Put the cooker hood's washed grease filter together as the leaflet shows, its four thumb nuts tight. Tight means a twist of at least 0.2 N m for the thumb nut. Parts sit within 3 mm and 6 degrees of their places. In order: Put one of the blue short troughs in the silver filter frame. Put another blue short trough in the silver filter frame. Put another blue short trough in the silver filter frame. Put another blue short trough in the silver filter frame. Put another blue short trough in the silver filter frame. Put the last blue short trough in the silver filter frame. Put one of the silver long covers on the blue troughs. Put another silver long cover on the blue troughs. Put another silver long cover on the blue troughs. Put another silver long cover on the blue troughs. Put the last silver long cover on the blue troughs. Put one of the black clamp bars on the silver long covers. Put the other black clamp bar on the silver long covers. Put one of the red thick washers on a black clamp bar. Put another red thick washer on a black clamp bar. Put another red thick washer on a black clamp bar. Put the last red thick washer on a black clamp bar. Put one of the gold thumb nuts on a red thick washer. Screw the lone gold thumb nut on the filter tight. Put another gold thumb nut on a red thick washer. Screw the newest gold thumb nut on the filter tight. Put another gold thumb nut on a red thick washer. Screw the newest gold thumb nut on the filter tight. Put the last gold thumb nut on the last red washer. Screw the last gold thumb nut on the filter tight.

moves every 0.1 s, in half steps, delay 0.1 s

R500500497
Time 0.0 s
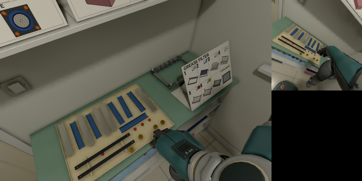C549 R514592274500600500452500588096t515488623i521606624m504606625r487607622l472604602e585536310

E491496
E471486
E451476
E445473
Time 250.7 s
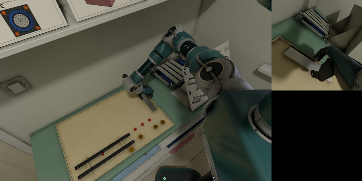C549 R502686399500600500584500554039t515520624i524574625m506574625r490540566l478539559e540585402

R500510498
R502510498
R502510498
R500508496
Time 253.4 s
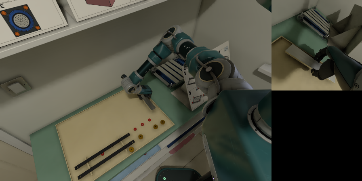C549 R501685399500600500584500554029t515525624i523569625m506569625r490541558l479541553e539586402

R519456554
R527474566500498500500r500501499l500501499
R531486569500496500500
R533490569502496500500
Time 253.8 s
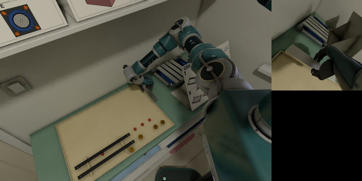C549 R504677412499600500584501555029t515525624i523569625m506569625r490542557l478542551e547579404

R535490571
R535488569500498500500
R537490565500496500500
R543494559
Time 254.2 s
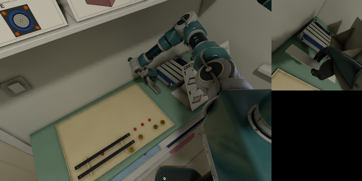C549 R512675427500600500583500556029t515525624i523569625m506569625r490542556l478542551e552574404

R555496553498498502500
R563498549496500504500e534478499
R567498547498500506500e534480499
R565500547498500506500
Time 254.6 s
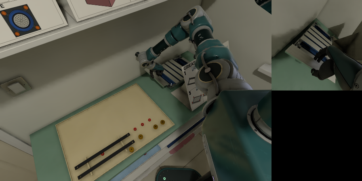C549 R523675439498600498582503557029t515525624i523569625m506569625r490542556l478542551e558569404

R565498547498500504500
R567498547496500504500
R567496547496500504500
R567496547498500504500t500516495r499501499
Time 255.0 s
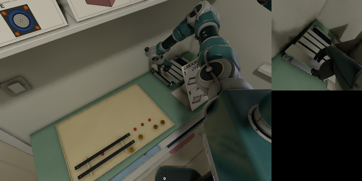C549 R537675449494600495582507557029t515525624i523569625m506569625r490542556l478542551e564564403

R567496545498500504500
R567496545498500504500
R565496545498500504500
R565496545498500504500
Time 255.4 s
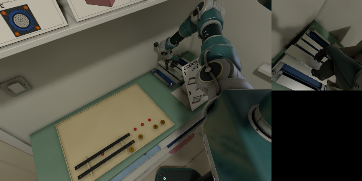C549 R551675459491599493581511557029t514525624i523569625m506569625r490543556l478542551e567561403

R567500545498500504500
R567502543498500502500e494524504
R565504543e490532504
R563504541
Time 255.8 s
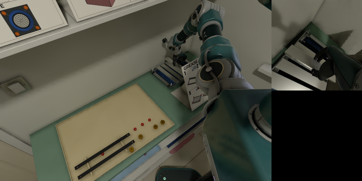C549 R565676469489599491581514557029t514525624i523569625m506569625r490543556l478542551e568563403

R561504539
R555506535
R540512525
R526516518
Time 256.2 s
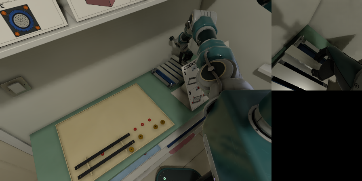C549 R578678478489599491581514557029t514525624i523569625m506569625r490543556l478542551e563570404

R518516514
R516518508
R510520498
R504518492
